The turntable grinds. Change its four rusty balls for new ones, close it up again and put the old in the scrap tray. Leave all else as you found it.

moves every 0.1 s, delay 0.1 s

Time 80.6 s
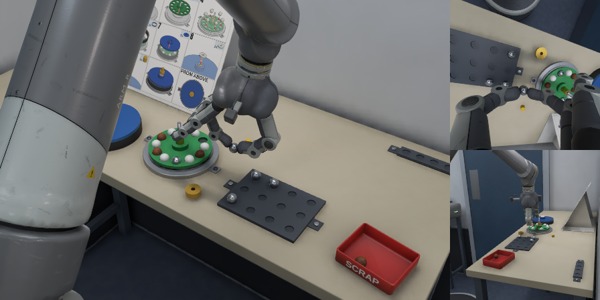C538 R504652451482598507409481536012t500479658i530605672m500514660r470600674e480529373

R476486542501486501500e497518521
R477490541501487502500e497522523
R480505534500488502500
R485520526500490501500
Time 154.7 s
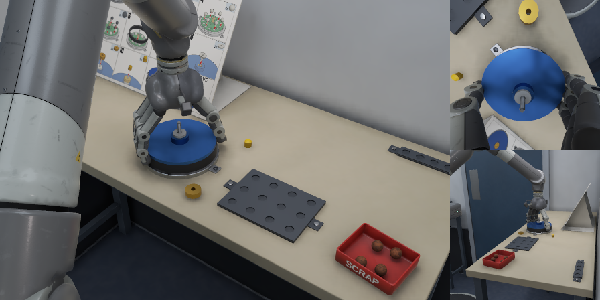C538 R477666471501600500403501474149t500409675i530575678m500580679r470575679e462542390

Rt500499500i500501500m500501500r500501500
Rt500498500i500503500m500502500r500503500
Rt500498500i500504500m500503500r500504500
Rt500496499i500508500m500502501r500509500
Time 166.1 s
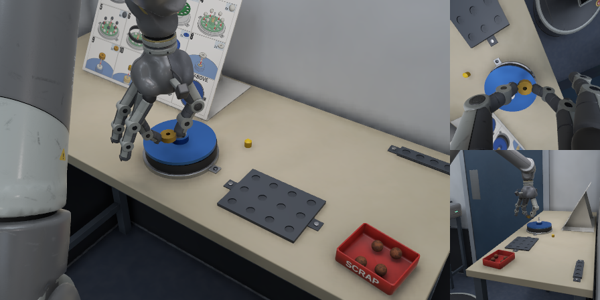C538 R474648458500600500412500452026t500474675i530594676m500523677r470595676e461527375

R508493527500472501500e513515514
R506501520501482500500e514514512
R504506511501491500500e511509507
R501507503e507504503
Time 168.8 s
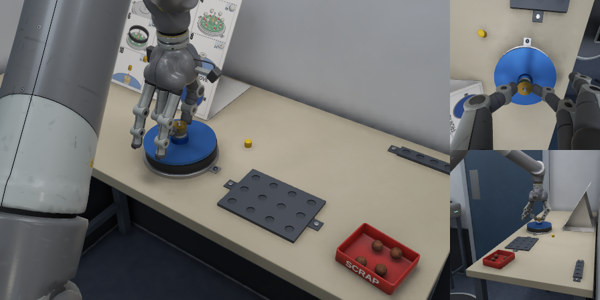C538 R478654471500600500443500418025t500474675i530594676m500522677r470595676e470537384

R500501500500532500500
R500501500500545500500
R500501500500550500500
R500501500499551500500e482501504
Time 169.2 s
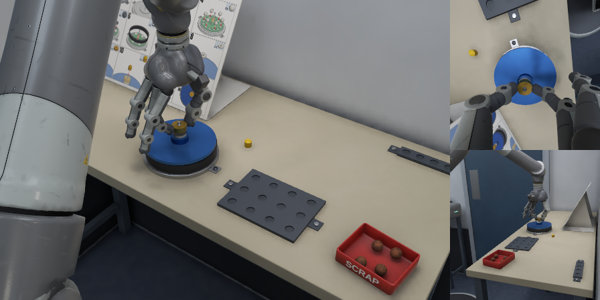C538 R478654471500600501412500452025t500474675i530594676m500522677r470595676e466537385

R500501500499551500500
R500501500500551500500
R500501500500551500500
R500501500500551500500
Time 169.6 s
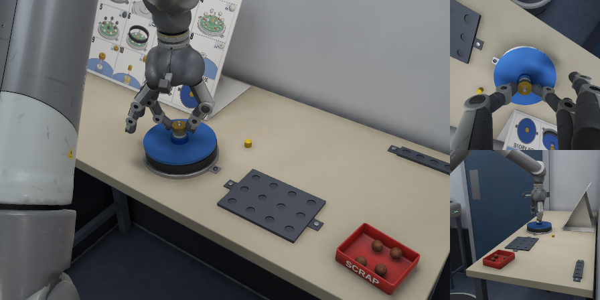C538 R478654471500600500404500528025t500474675i530594676m500522677r470595676e460537386

R500501500500551500500e481504503
R500500500500551500500
R500500500500551500500
R500501500500551500500
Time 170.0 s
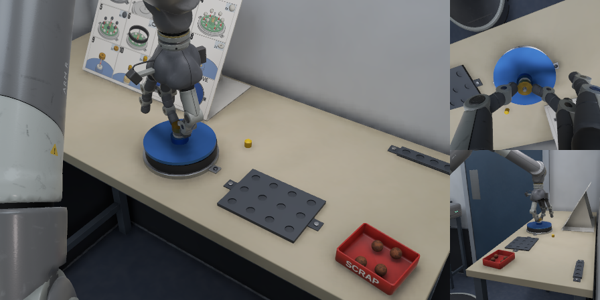C538 R478654471500600500453500588025t500474675i530594676m500522677r470595676e452539388

R500500500500550500500
R500500500499550500500
R500501500499550500500e480508505
R500500500500550500500
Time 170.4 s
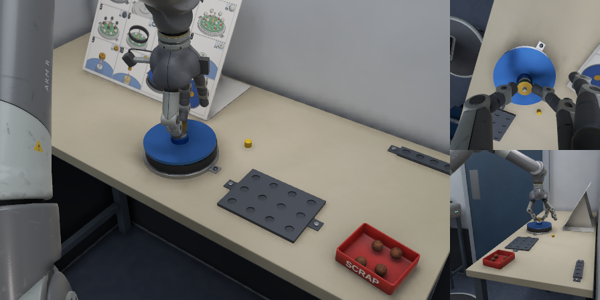C538 R478654471500600500529500596025t500474675i530594676m500523677r470595676e445541389

R500500500500551499500
R500501500500551500500
R500500500500550500500
R500500500500550500500e480513504
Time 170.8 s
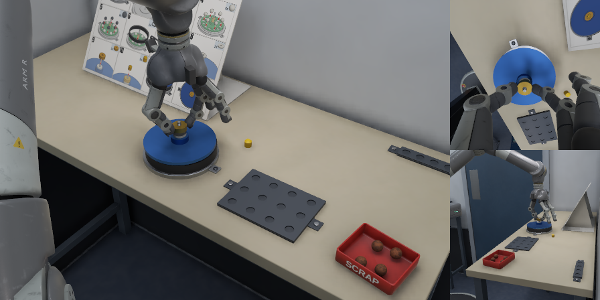C538 R478654471500600500589500546025t500474675i530594676m500522677r470595676e437544391

R500500500500550500500
R500500500500550500500
R500500500500551500500
R500500500500551500500
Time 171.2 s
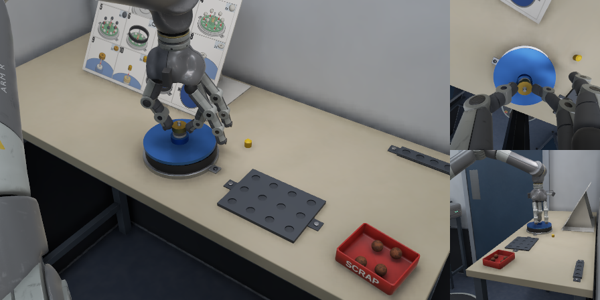C538 R478654471500600500596500471025t500474675i530594676m500523677r470595676e429550393

R500500500500550500500e482519505
R500500500500550500500
R500500500500550500500
R500500500500550500500
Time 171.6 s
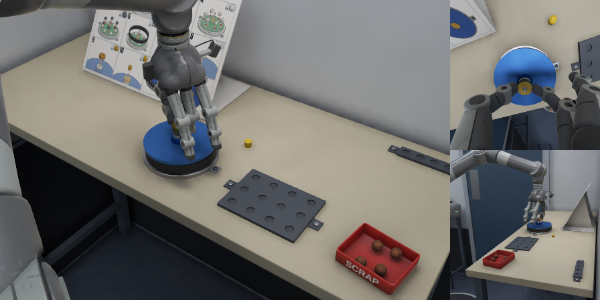C538 R478654471500600500546500411025t500474675i530594676m500523677r470595676e421558395

R500500500500550500500
R500500500500551500500
R500500500500551500500e488526506
R500500500500550500500
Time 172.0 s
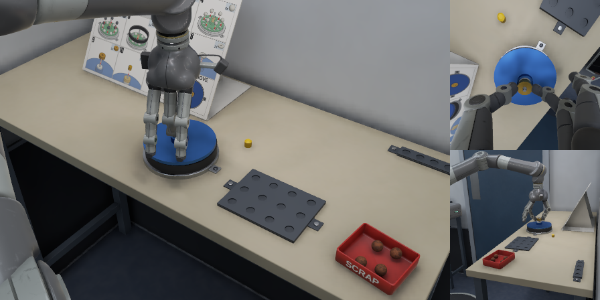C538 R478654471500600500470500405025t500474675i530594676m500523677r470595676e415567396

R500500500500550500500
R500500500500548500500
R500500500500536500500e495524505
R500500500500522500500e496525505
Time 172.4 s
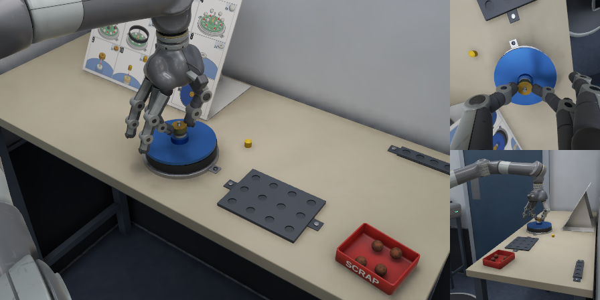C538 R478654471500600500412500453025t500474675i530594676m500522677r470595676e411578398

R500500500500511500500
hold
hold
Rt500511497m500485495e500505501
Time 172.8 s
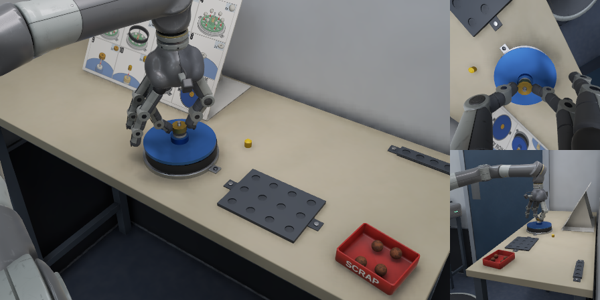C538 R478654471500600500404500473025t500474675i530594676m500522677r470595676e409584399

R500500500500499500500t500504499m500495499
R500500500500498500500t500499500m500501500
R500500500500496500500t500498500m500502500e500503501
R500501500500490500500t500497500m500503500e500499500
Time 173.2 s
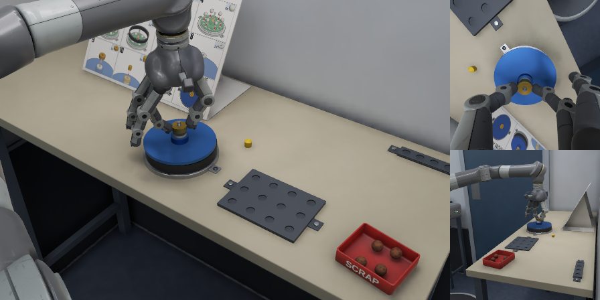C538 R478654471500600500404500471028t500473675i530594676m500524678r470595676e410585400

R500501500500482500500t500497500
R501500499500468500500m500502500
R500499499500456500500i500507497m500502500r500507497
R500499499500451500500i500517491m500502500r500517491
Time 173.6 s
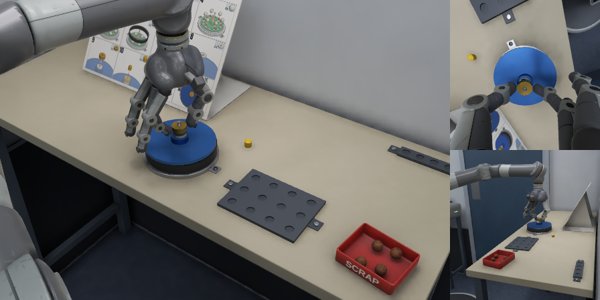C538 R478654471500600500417500444034t500470676i530594676m500526678r470595676e410582399

R500499499500450500500t500499500i500520488m500502500r500517490e507477496
R500500499500450500500i500519487r500516489
R501500500500450500500i500514489m500501500r500515489
R501499500500450500500i500510493
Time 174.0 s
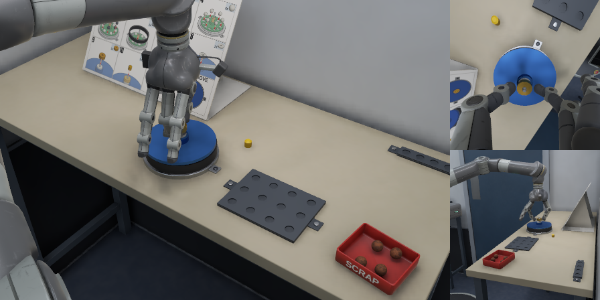C538 R478654471500600500480500402037t500469676i530614665m500529678r470612666e413571397

R501499500500450500500r500507494e510479495
R500499500500450500500i500503498
R500500500500450500500
R500500499500450500500
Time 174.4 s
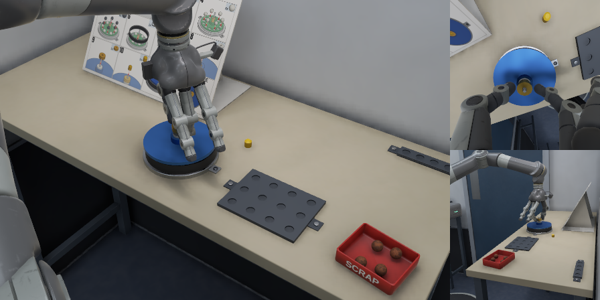C538 R478654471500600500555500417037t500469676i530624657m500529678r470623658e419561396

R501499499500450500500e514482495
R500499500500450500500
R501500500500450500500
R501499500500451501500
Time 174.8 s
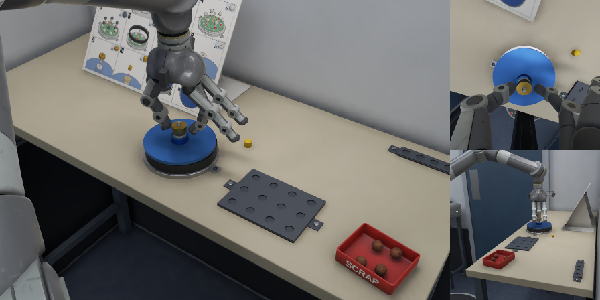C538 R478654471501600500598499480037t500469676i530625657m500529678r470624657e426553393

R500499500500451501500e516487496
R500500501500450500500
R500500501500450500500
R500499500500450500500
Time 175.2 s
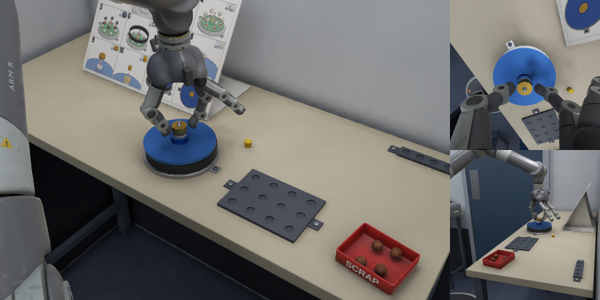C538 R478654471500600500584500555037t500469676i530625657m500529678r470624657e434547392

R500499500500450500500e516491496
R499500500500450500500
R500500500500450500500
R501499500500450501500
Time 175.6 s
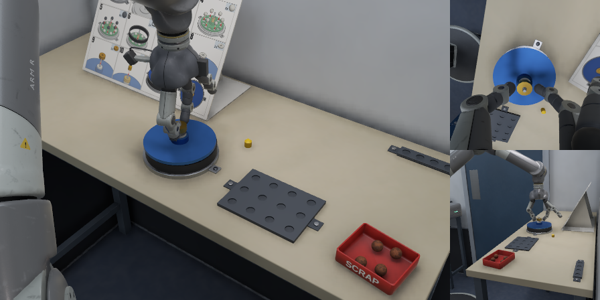C538 R478654471500600500520500598037t500469676i530625657m500529678r470624657e442542390

R500500500500451501500e515495497
R499500500500450500500
R499500500500450500500
R501499500500450500500
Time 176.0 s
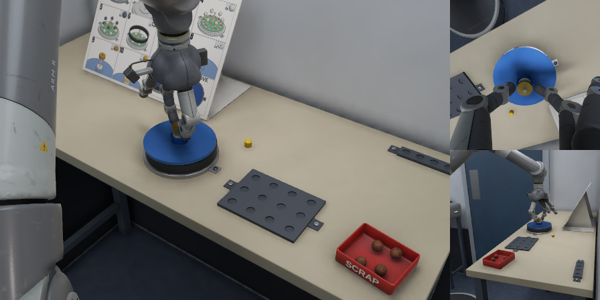C538 R478654471500600500445500584037t500469676i530624657m500529678r470624657e449539388

R501500500500450500500
R499500500500450500500e513497497
R499500499500450500500
R500500499500450500500
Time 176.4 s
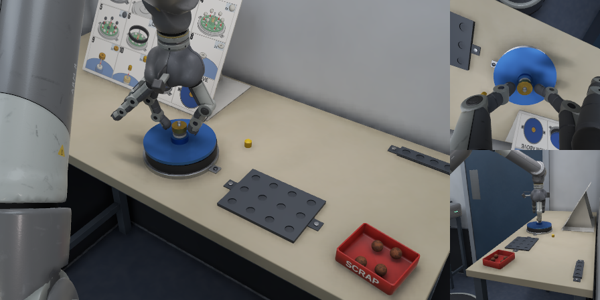C538 R478654471500600500402500521037t500469676i530624657m500529678r470624657e456538387

R501500499500451500500
R500500499500451500500
R500500500500452500500e512500498
R500500500500464501500
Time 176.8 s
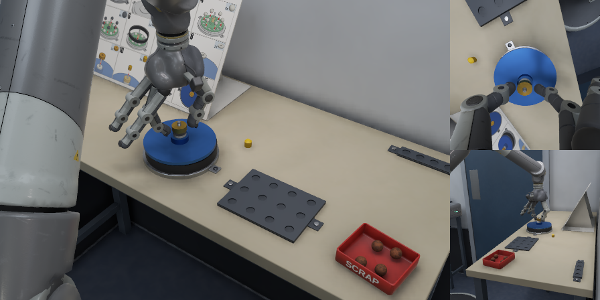C538 R478654471500600500416500446037t500469676i530624657m500529678r470624657e464537385

R500501500500478501500
R501501500500490500500
hold
R499500499500500500500
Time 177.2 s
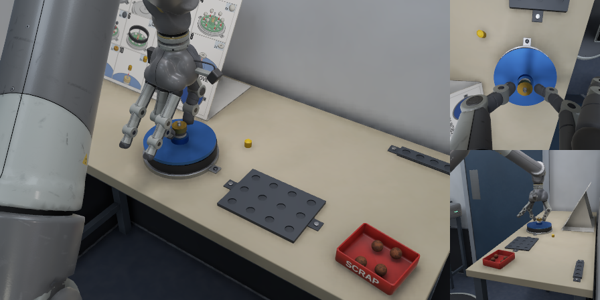C538 R478654471500600500443500418037t500469676i530624657m500529678r470624657e467537385

R500500499
Rt500504500m500496500e504500499
hold
R500500500500501500500t500504500m500495500e505501499
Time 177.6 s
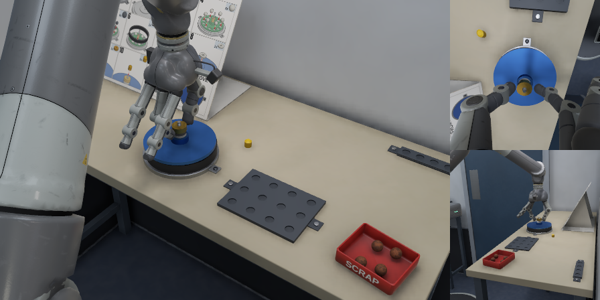C538 R478654471500600500443500418036t500469676i530624657m500528678r470624657e467537385

Rt500504500m500495500e506501499
R500500500500501500500t500499500m500495500
R500500500500502500500t500502499m500496499
R500500500500504500500t500508498i500497503m500488496r500496504
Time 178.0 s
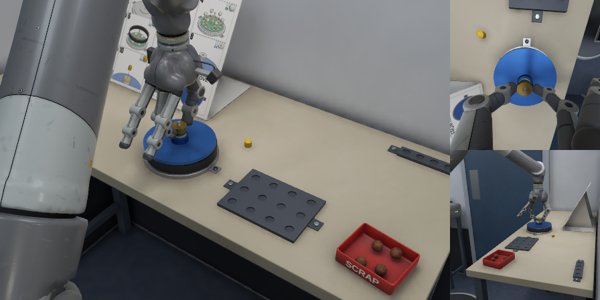C538 R478654471500600500442500419029t500472676i530624657m500524678r470624657e469537385

R500500500500510500500t500514496i500493506m500481493r500493506
R500500500500518500500t500515495i500491508m500480492r500493506
R500500500500533500500t500515495i500492506m500479492r500492506
R500500500500547500500i500491506r500492506
